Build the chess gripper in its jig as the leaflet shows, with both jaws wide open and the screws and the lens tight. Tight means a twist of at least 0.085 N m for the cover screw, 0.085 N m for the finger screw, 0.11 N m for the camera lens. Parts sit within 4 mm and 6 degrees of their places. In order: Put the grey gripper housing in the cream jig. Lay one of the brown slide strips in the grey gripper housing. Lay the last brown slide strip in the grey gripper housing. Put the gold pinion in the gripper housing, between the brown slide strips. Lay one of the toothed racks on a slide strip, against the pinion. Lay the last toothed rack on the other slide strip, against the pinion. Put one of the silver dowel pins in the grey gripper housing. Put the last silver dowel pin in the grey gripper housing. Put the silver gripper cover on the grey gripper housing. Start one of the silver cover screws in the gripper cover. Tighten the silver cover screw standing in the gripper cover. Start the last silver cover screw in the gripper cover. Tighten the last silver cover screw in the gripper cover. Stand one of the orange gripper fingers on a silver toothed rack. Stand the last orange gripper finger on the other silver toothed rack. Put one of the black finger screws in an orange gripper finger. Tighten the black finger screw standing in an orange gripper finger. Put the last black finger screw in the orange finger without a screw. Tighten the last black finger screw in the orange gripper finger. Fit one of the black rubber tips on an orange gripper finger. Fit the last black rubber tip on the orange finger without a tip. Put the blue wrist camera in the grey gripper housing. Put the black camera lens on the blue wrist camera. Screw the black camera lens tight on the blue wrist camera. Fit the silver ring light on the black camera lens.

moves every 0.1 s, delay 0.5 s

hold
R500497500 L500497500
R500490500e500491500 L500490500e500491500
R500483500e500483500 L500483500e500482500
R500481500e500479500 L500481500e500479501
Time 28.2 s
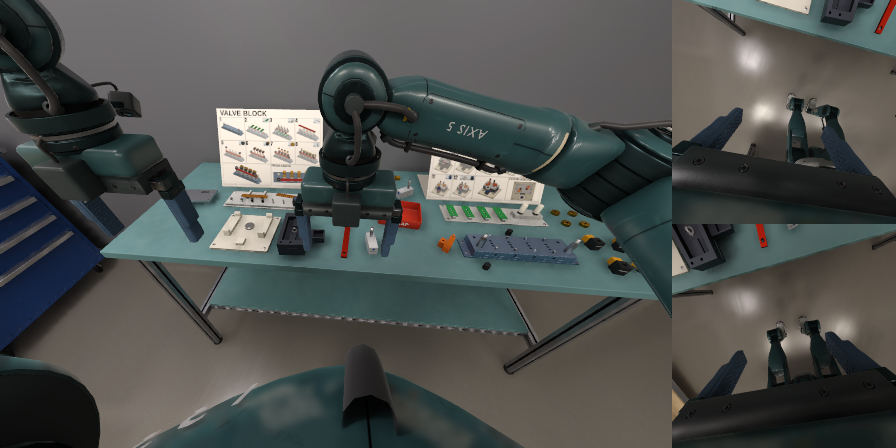C542 R502568312498600499600502492110e575531304 L434555308501600501599499488110e381495254 E506542

R500486500e500484500 L500486500e500484501
R500492500 L500492500e500491500
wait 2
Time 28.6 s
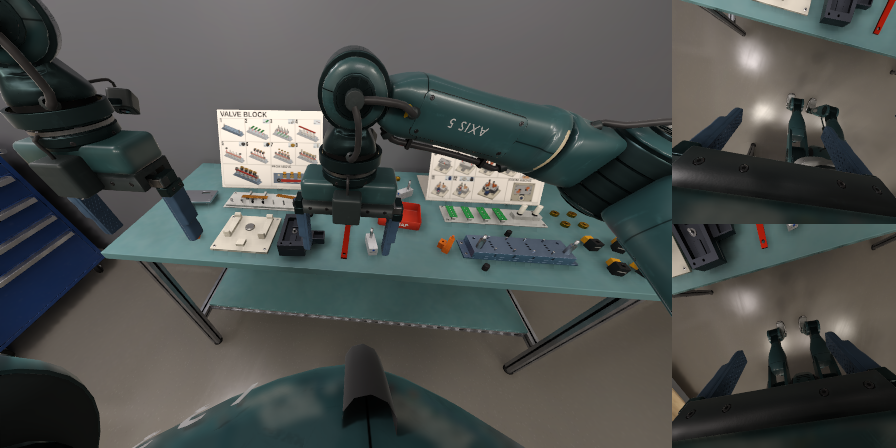C542 R504564311498600499600502491110e578529303 L437551308501600501599499487110e384494255 E506542

E499500
E487503
E463507
E442511
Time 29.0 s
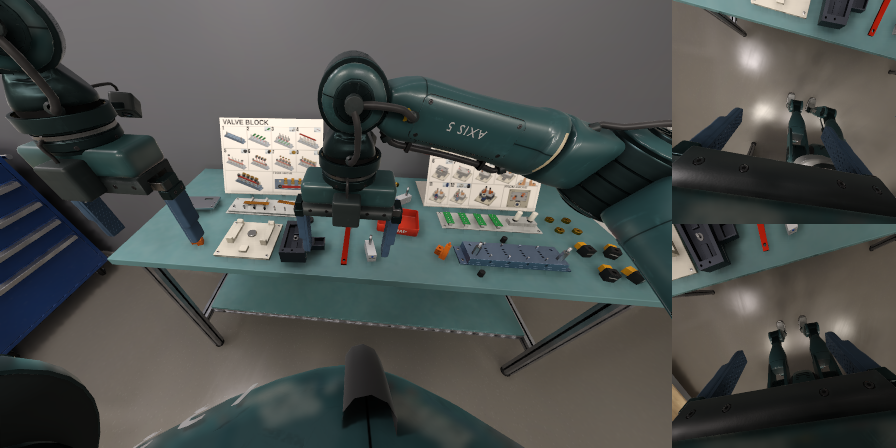C542 R500568313498600499600502491110e573531305 L433555309501600501599499487110e379496257 E506542

E438512
E455509
hold
hold
hold
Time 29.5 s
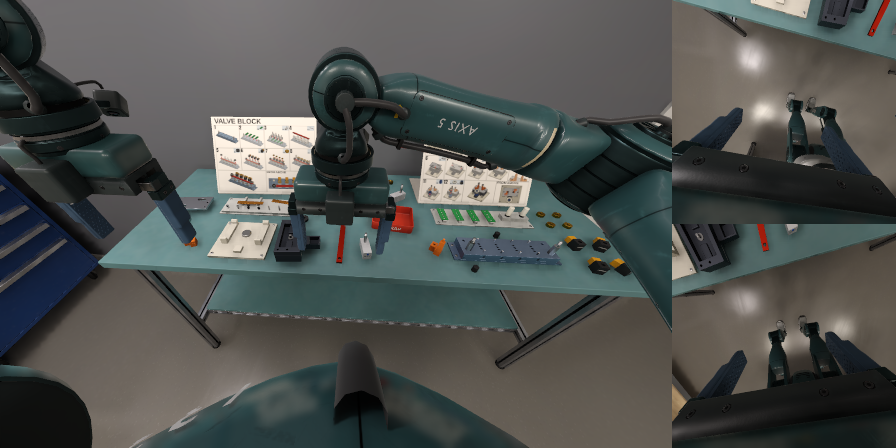C542 R502565311498600499600502493110e576528305 L435552305501600501599499490110e382493251 E503542

hold
hold
hold
hold
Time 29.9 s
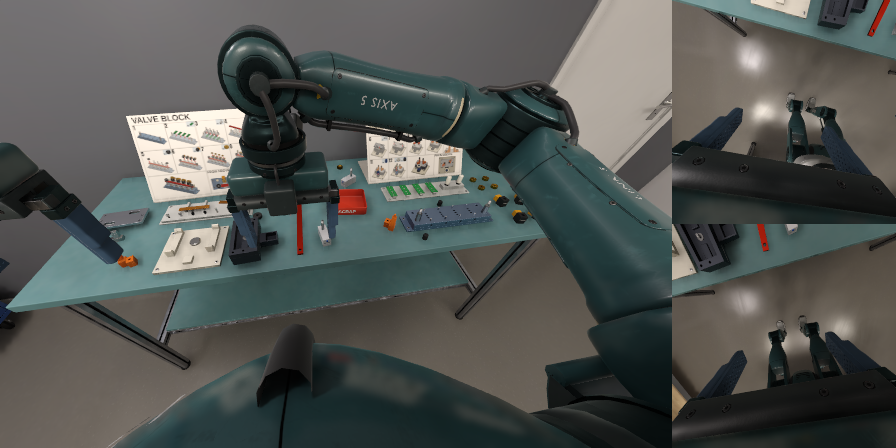C545 R480566304499600499599502516110e554530314 L416553283501600501599499513110e378494219 E491545

B502499505
B506497514
B511496524
B516494534
B520493543
B524491551
B527490558
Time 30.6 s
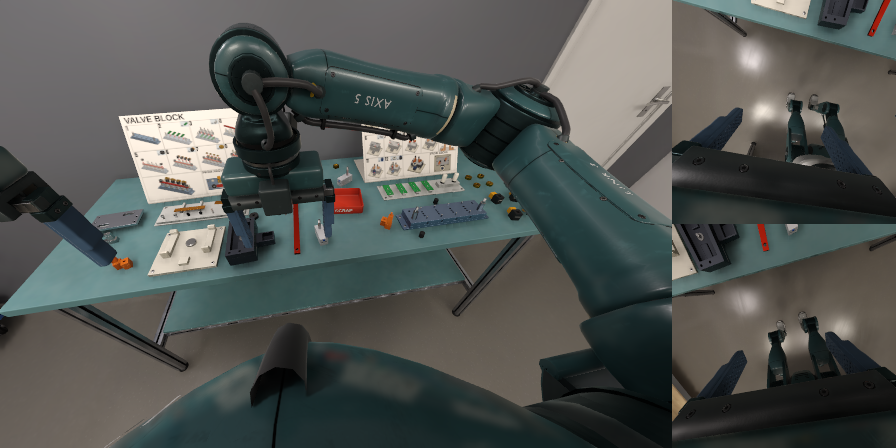C545 R479566304499600499598502518110e552530316 L415553282500600501599499515110e378494216 E490545

B531489565
B533489571
B535489575
B536488578
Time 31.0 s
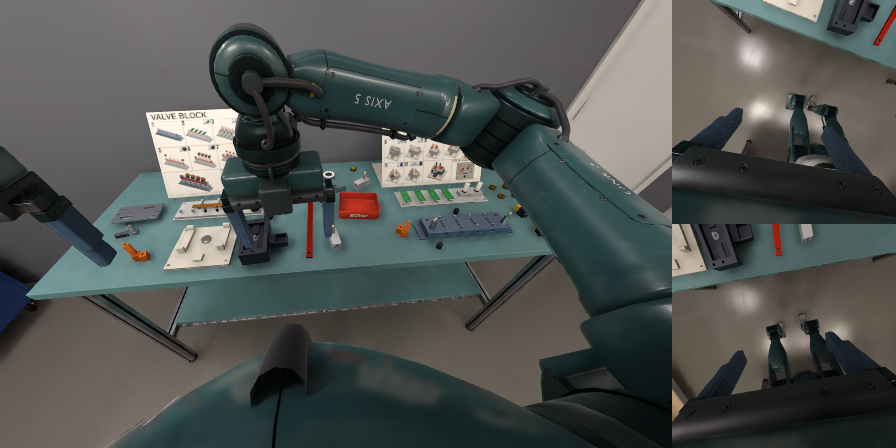C545 R478563308499600499598502518110e550526322 L414550286501600501599499515110e377491220 E490545

B537487580
B538487581
B538488581
B537488578
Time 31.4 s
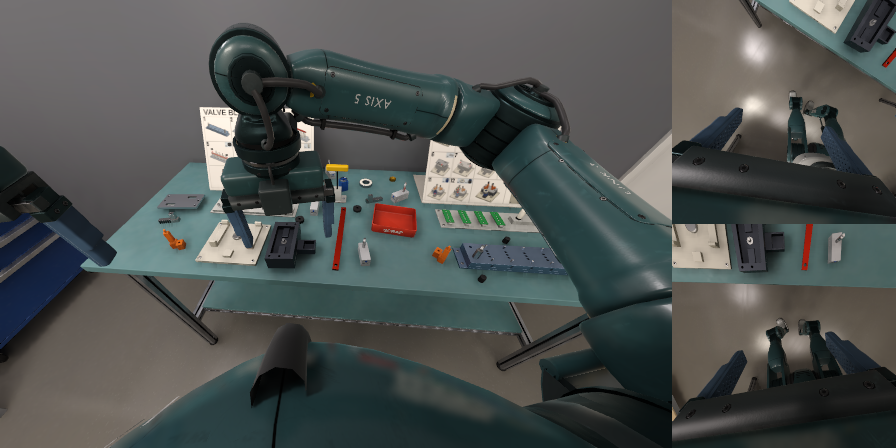C544 R478566310499600499598502521110e551529324 L415552286500600501598499518110e380493219 E490545

B535488576
B533489571
B530490565
B527491559
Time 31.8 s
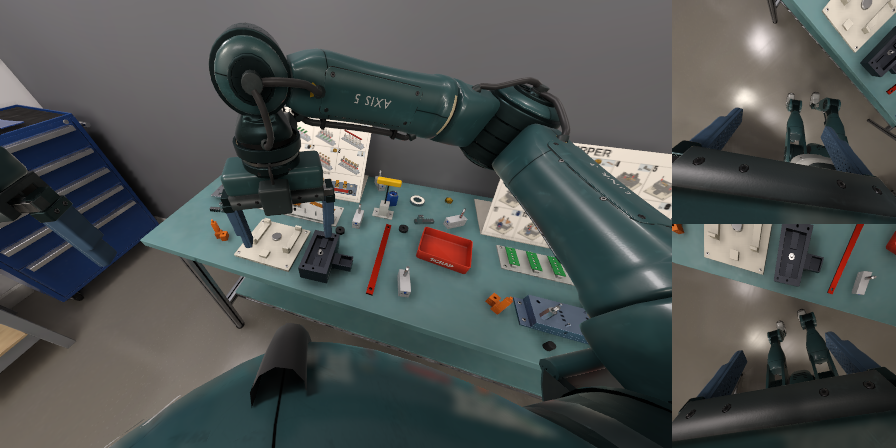C545 R475562311499600499597502523110e547526326 L413549286500600501598499519110e378490219 E490545

B524492551
B520492543
B516493535
B511495525
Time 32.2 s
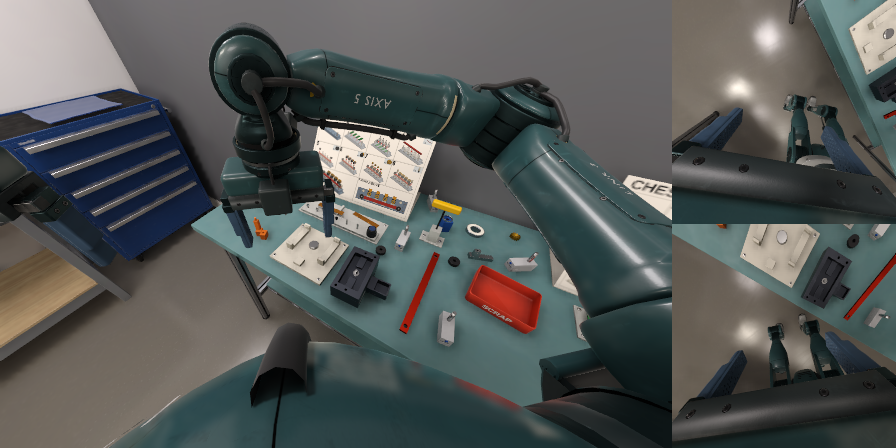C545 R479564311499600499598502521110e551528325 L416551287501600501598499518110e381492220 E490545

B507498515
hold
hold
hold
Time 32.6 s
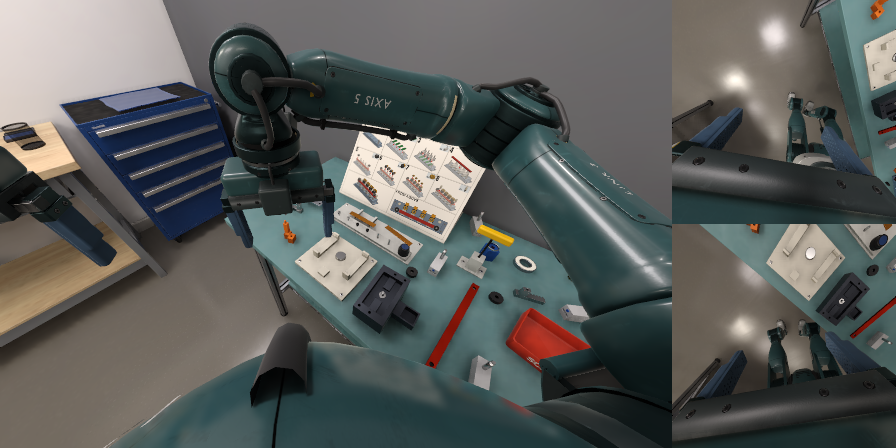C545 R481567307499600499598501519110e552530321 L417554284501600501599499516110e381494218 E490545

hold
hold
hold
R503499500500501500500 L498500501
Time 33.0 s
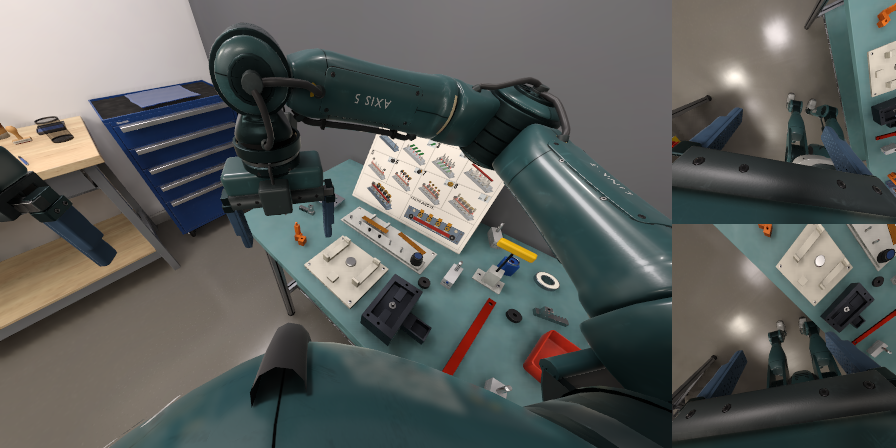C545 R479565307499600499598501519110e551529319 L415552284501600501599499516110e378493218 E490545

R506497500500503500500e508491499 L495499503501498501500
R511495500500505500500e513482497 L490498506502497501500
R516494499500507500495e518481496 L485497508503496501500
R521495499500510500500e524490497 L481498510504494502500
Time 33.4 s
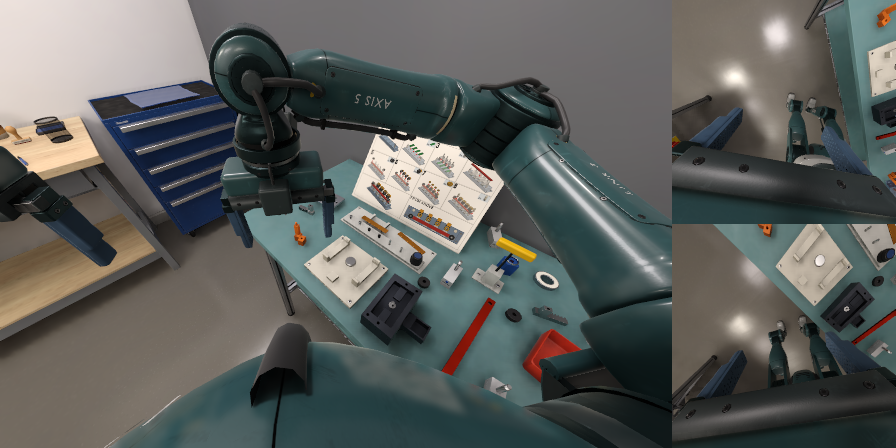C545 R479565307499600499598502519110e551529319 L415552284501600501599499516110e379493218 E490545

R524497500500512500496e525496497 L478498511504493503500
R527505500500514500500 L477498512505494502500
R529514500500516500500 L477497513505494502500
R533525500499518500500 L477497513505493502500
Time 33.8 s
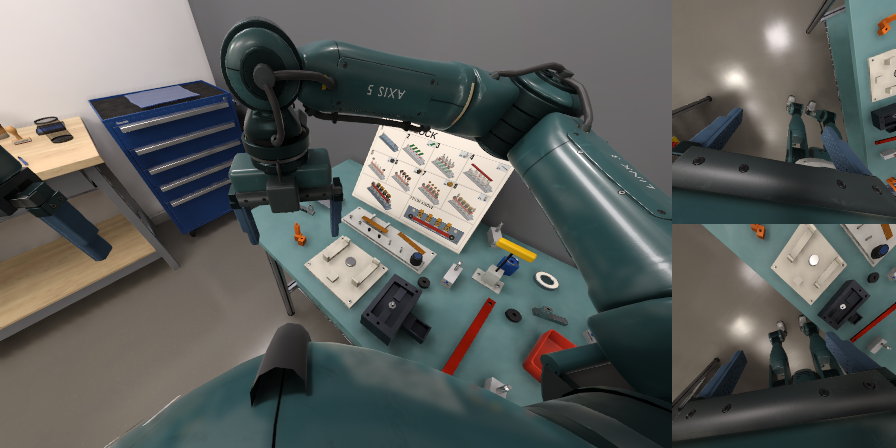C545 R482564307499600499599501514110e555525319 L412552286500600503598500519110e378494218 E490545

R536533500499520500500 L478497513504493502500
R537540500500521500500 L478496513505494502500
R537543501500520499500 L478496512505494502500
R535544502500518499500 L478496512505493502500
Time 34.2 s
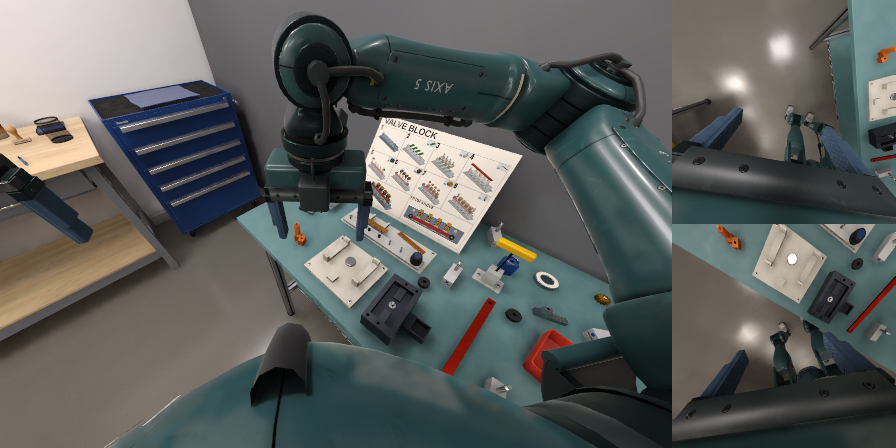C545 R493565307498600500600502495105e565522318 L402551290496599509596501528110e376496216 E490545

R532543502500516500500 L478496513505493502500
R529545501500514500500e529519482 L481497511504495502500
R526547500500513500500 L483498509504496501500
R522545500500510500500 L487499506503496501500
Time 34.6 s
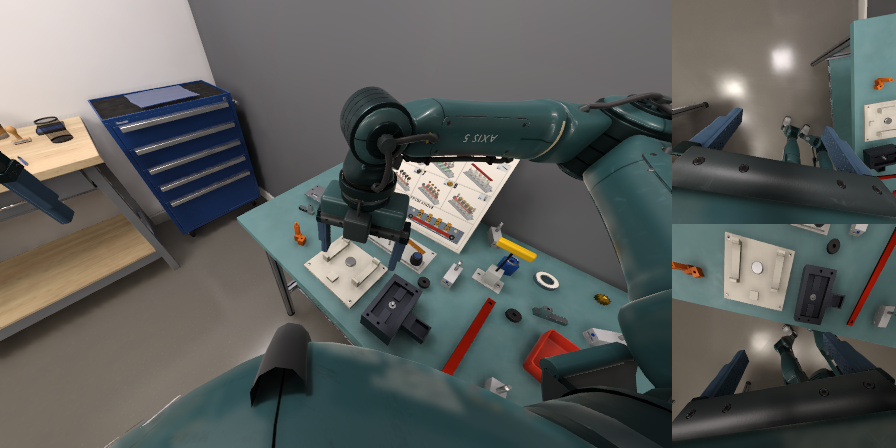C545 R509580307498600500594502465105e582530314 L392549296492598516593501537110e375498215 E490545

R519540500500508500500 L492499504
R514529501500506500500 L497499502501499500500
R509517500
R504508500500501499500
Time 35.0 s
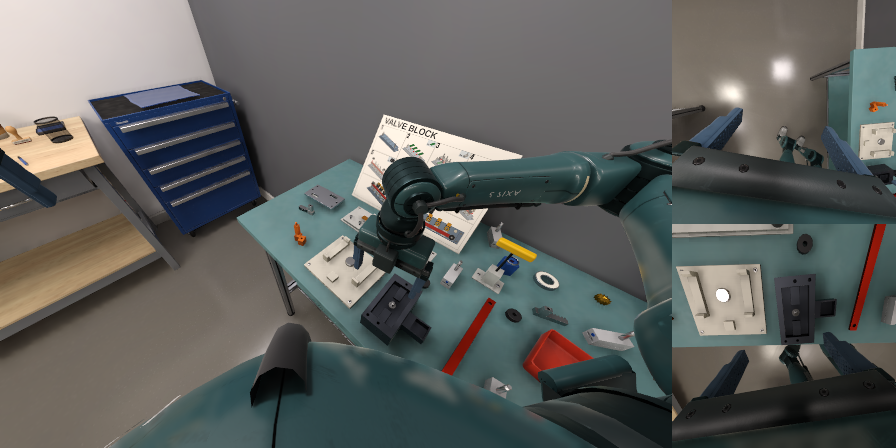C545 R522597308498600500584502446105e597540307 L384548300489597521589501545110e375499216 E490545

hold
R499500500500500500500
hold
hold
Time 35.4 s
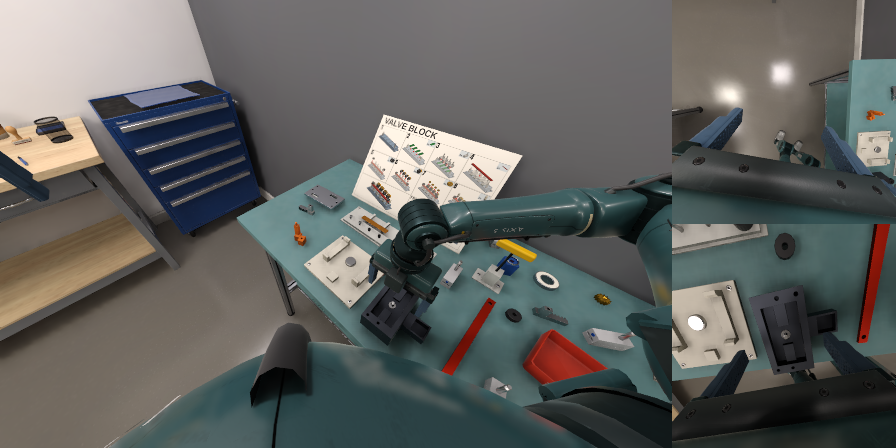C545 R530614308498600500577502436105e604547301 L380547302487596523588500548110e374500215 E490545

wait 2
R500505500
R500511499
R500515499
R500517499
R500516500
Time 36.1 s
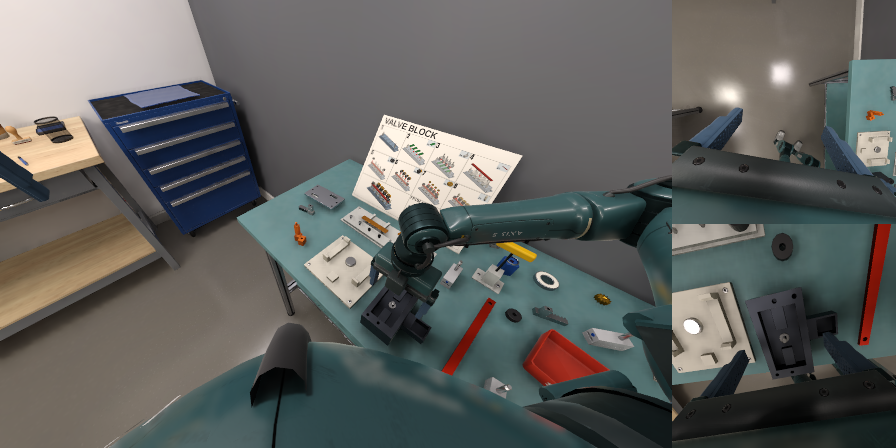C545 R531616308498600500576501435105e605548301 L380547301487596523588500548110e374500215 E490545

R500513500
R500509500
R500506500
hold
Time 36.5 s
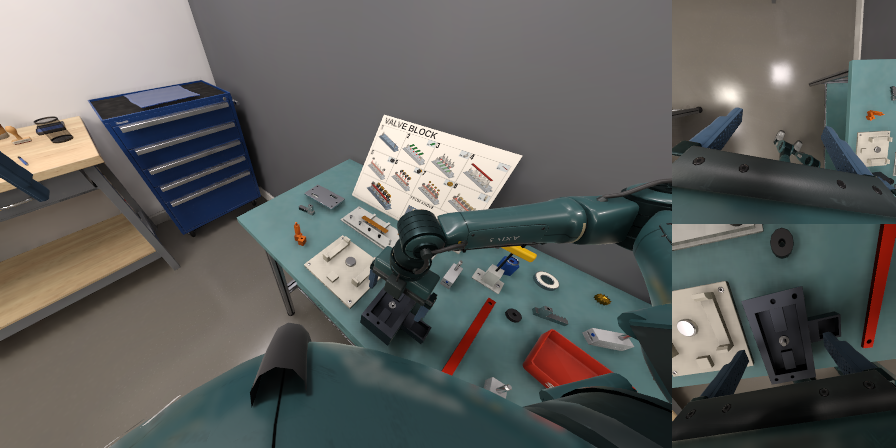C545 R531620308498600500576501435105e604550301 L380547301487596523588500548110e374500215 E490545

R500501500
R500500500500500500460
R500500500500500500460
R500500500500500500460
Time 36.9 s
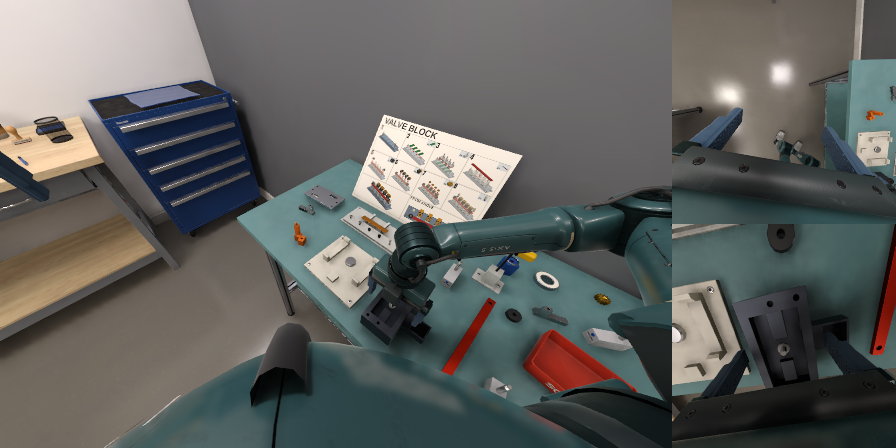C545 R531625308498600500576501435105e603553301 L380547301487596523588500548110e374500215 E490545

R500500500500500500460
R500500500500500500460
R500500500500500500460
R500500500500500500490
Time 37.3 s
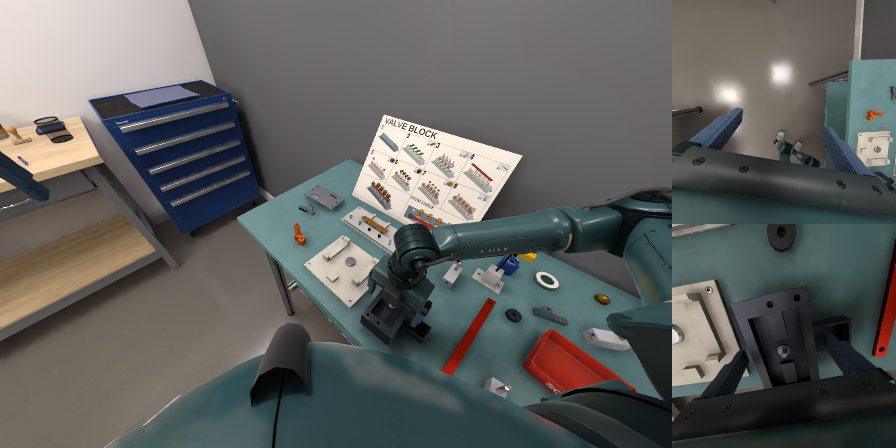C545 R531626308498600500576501435100e603553301 L380547301487596523588500548110e374500215 E490545

R500500500500500500490
R500500500500500500490
hold
hold
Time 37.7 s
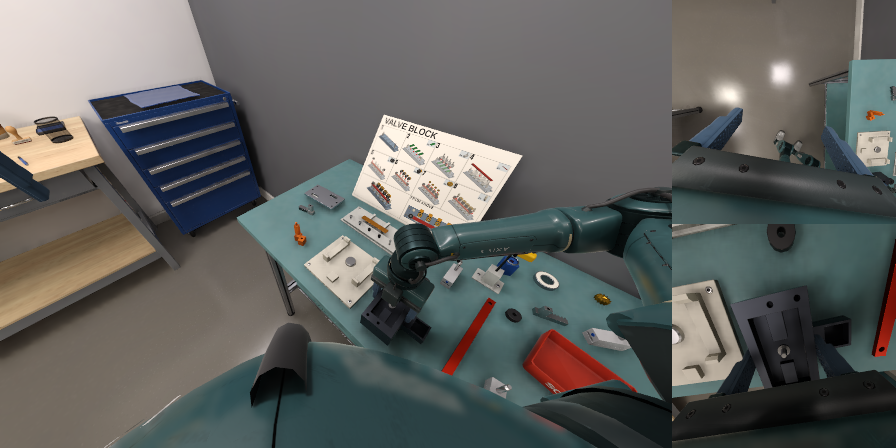C545 R531626308498600500576501435076e603553301 L380547301487596523588500548110e374500215 E490545

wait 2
R498491504500504500500
R495482509500511500500
R489473519501522500500e493488509
R485469525501531500500e486487513 L499500499
R482472529501536500500
R483480529500538500500
R483488530500540500500
R481494530501542500500
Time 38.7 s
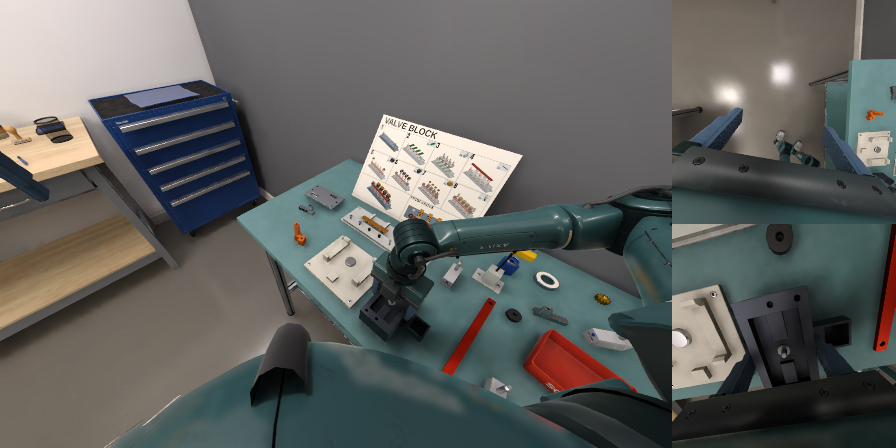C545 R530623309498600500571501429076e603552301 L380547301487596523588500548110e374500215 E490545

R481498530501541500500
R481499530501540501500
R481499529501537501500
R482500528500534500500
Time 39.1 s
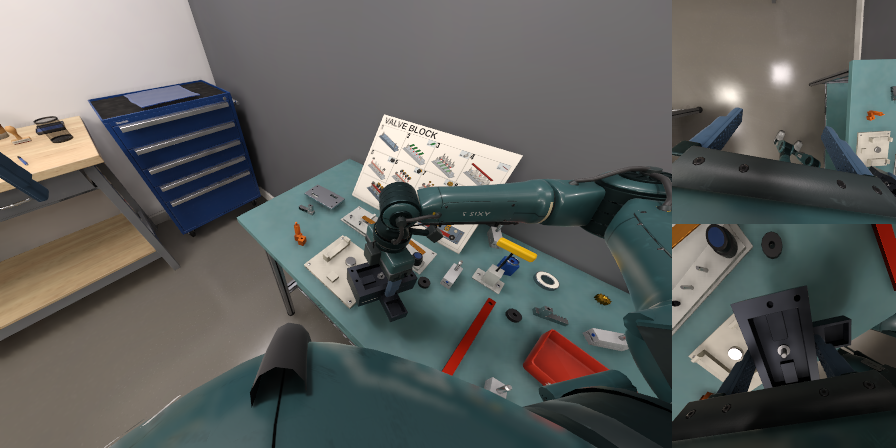C545 R525614319499600501534501406076e596549307 L380547301487596523588500548110e374500215 E490545

R486503522500525500500
R491505514501516500500e488502504
R496505507501508500500e494500502
R498503502e497500501
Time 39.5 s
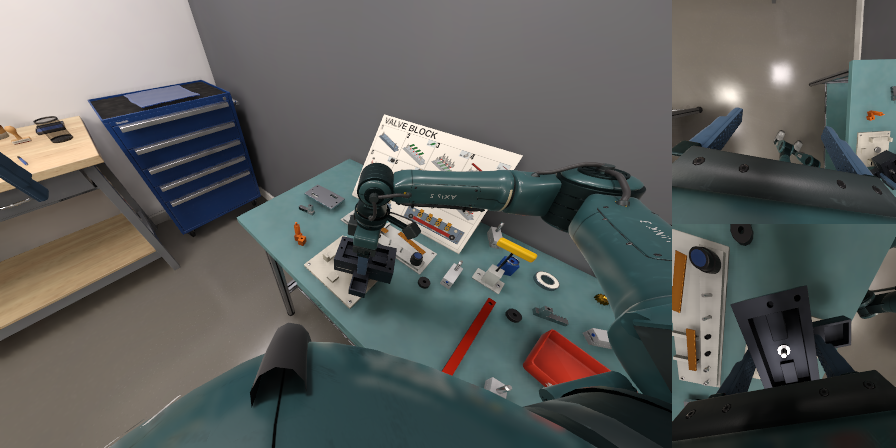C545 R517613332500600502466502406076e587551312 L380547301487596523588500548110e374500215 E490545

hold
R500498499500500500500
hold
hold
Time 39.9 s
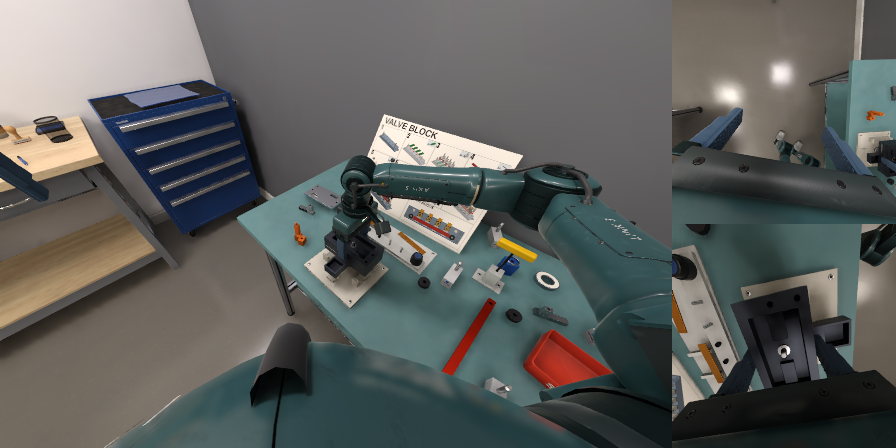C545 R511616341501600502432502427076e579553314 L380547301487596523588500548110e374500215 E490545

hold
hold
hold
hold
hold
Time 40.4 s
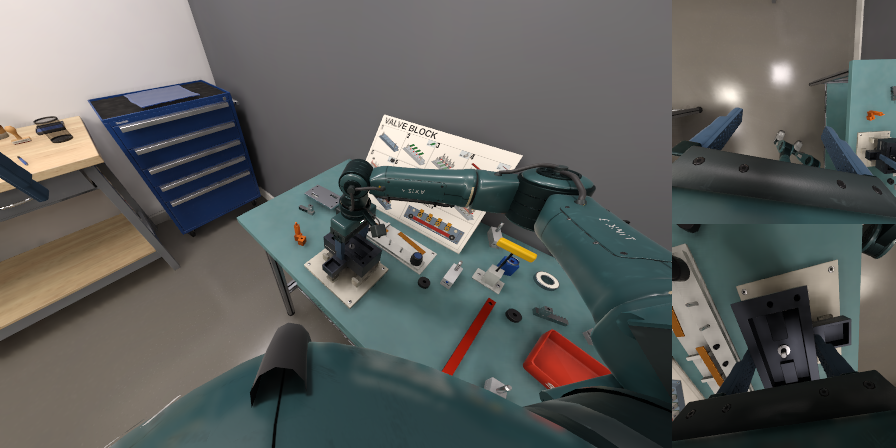C545 R510617342501600502430502428076e578554315 L380547301487596523588500548110e374500215 E490545

R500499499
R500500498
R500501498
R500501499
R500501498
R499501498
R500502499
R500502499
R500502500
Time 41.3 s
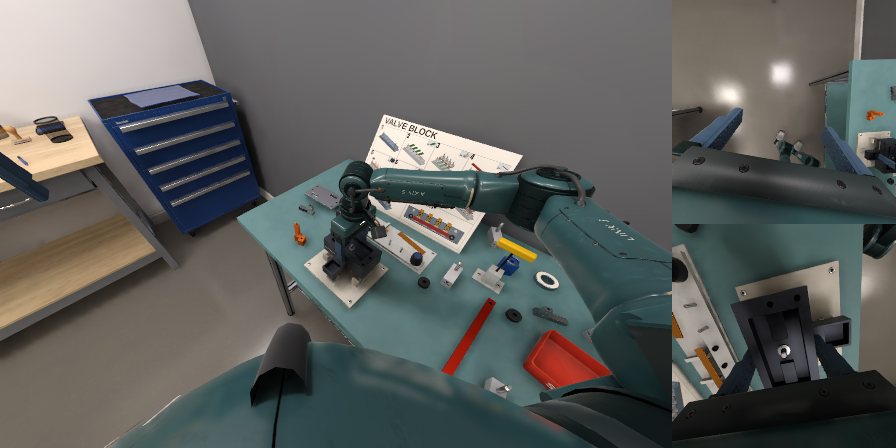C545 R510618341501600502430502428076e578554315 L380547301487596523588500548110e374500215 E490545

R500502500
R500502500
R500503500
R500502500
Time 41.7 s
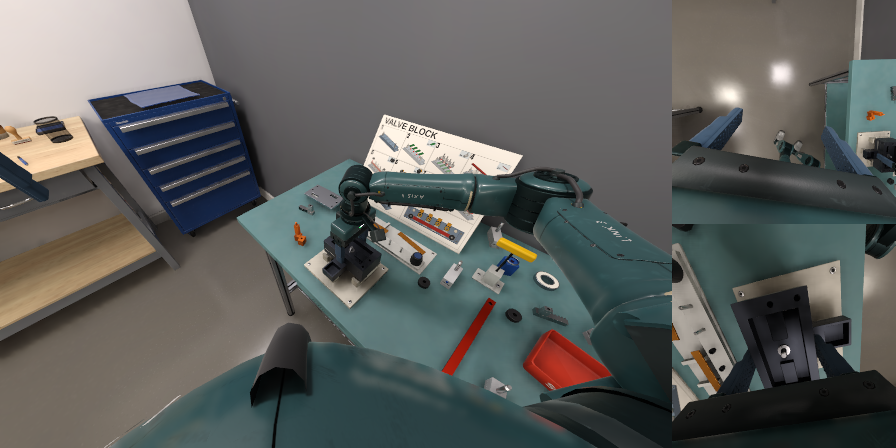C545 R510620341501600502430502428076e578555314 L380547301487596523588500548110e374500215 E490545

R500501500
R500501500
hold
R500497500500500500500
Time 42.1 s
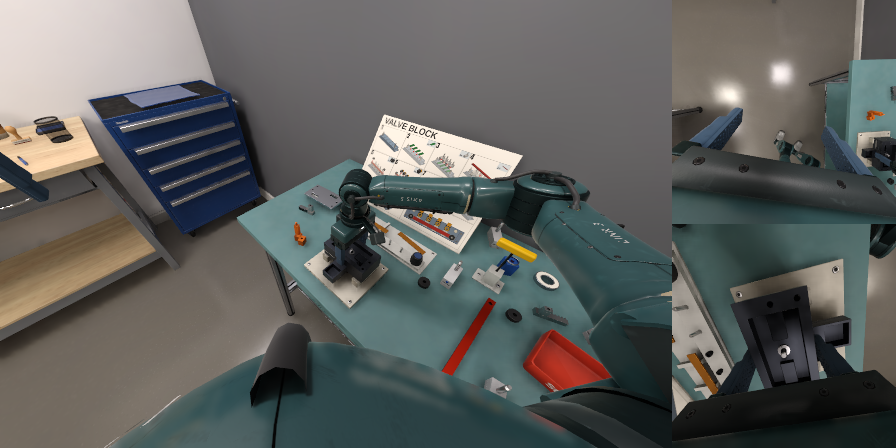C545 R510623341501600502430502428076e577556314 L380547301487596523588500548110e374500215 E490545

hold
hold
hold
hold
hold
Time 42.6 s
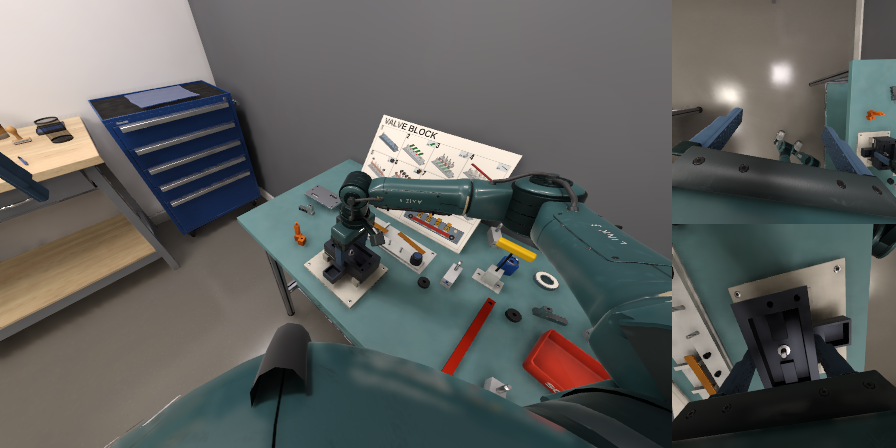C545 R510624341500600502430501428076e577557314 L380547301487596523588500548110e374500215 E490545

R500500500500500500516
hold
hold
hold
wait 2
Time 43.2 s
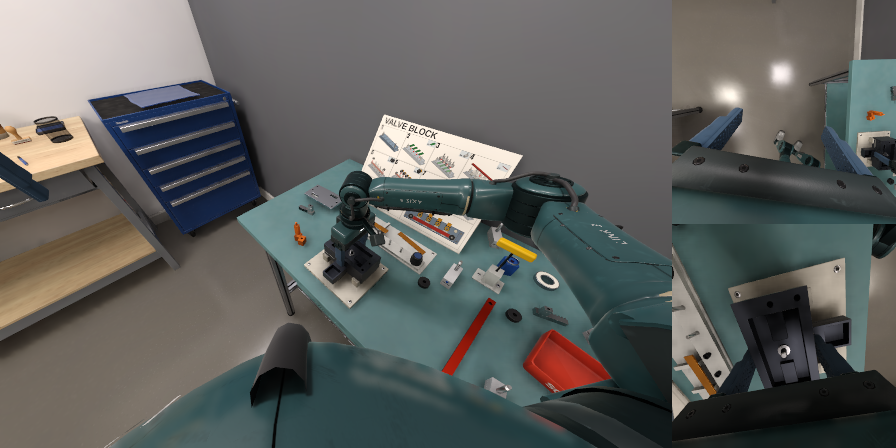C545 R510624341500600502430501428076e577557314 L380547301487596523588500548110e374500215 E490545

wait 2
R500498500
R500495500
R500490500
R500486500500500500491
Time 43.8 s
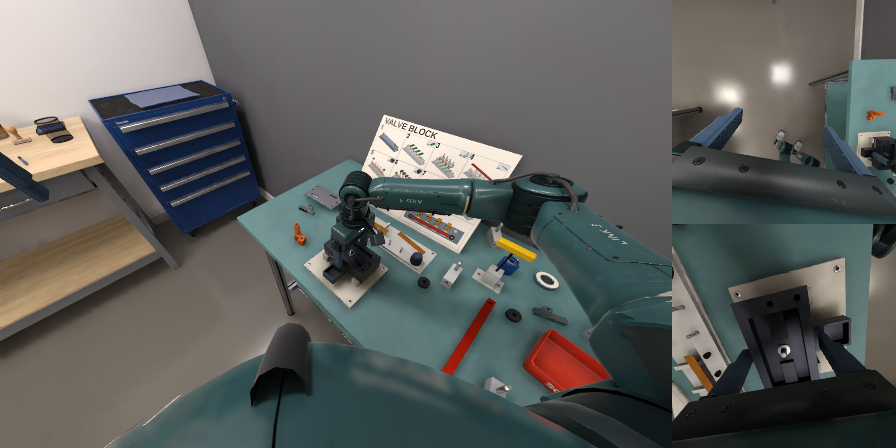C545 R510624341500600502430501428092e577557314 L380547301487596523588500548110e374500215 E490545

R502484501
R505485504500500500472
R508487508
R510490510500500500463
R512492513
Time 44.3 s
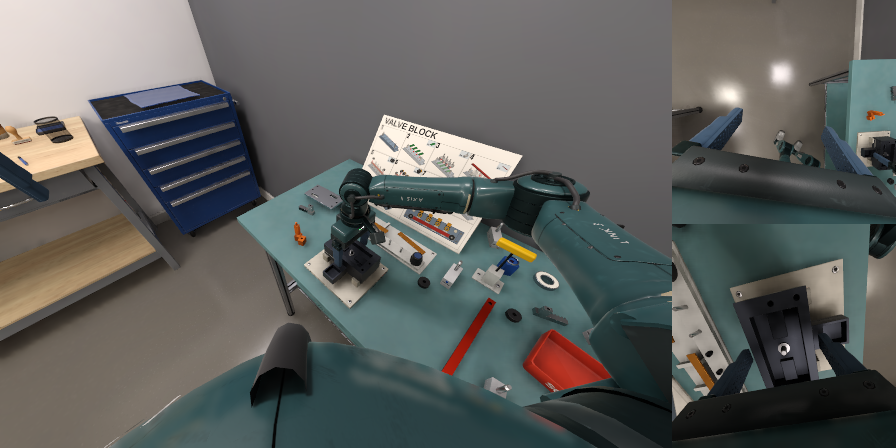C545 R510622341500600502430501428092e578556314 L380547301487596523588500548110e374500215 E490545

R515494515500500500469
R518496518
R521498521500500500485
R524501525
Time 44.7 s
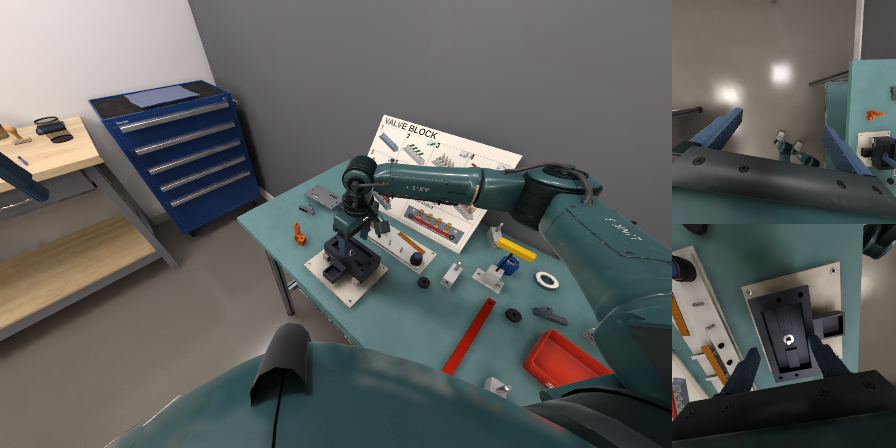C545 R511616342500600502430501428070e579553315 L380547301487596523588500548110e374500215 E490545

R526504527
R526508528
R525511527
R524516524
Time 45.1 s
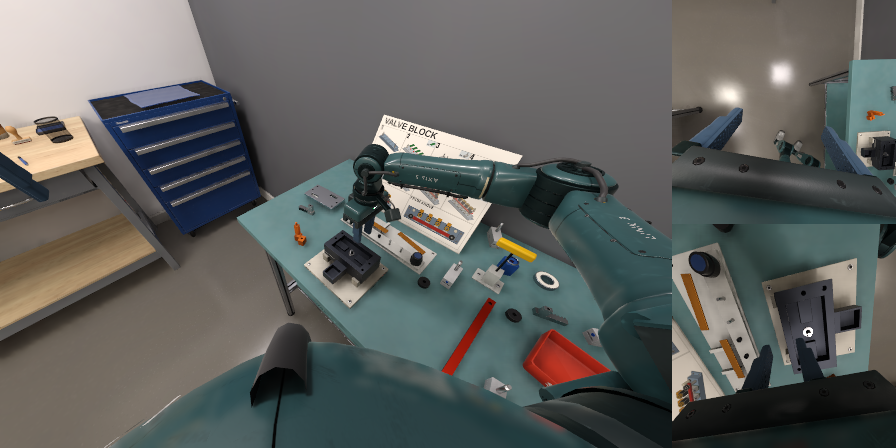C545 R518613349500600502431501428029e582551314 L380547301487596523588500548110e374500215 E490545

R521520521
R516517515
R510511509
R505505504
